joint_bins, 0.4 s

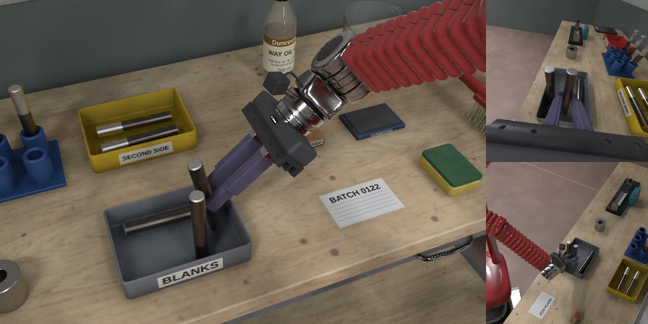R joints -56 14 115 61 59 -117, 139 537 95, -54 54 -64, 70 71 0, 21. Camera -324 279 672, 66 29 -69, 40 -92 0

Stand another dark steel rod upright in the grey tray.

142 136 141 159 146 88 23
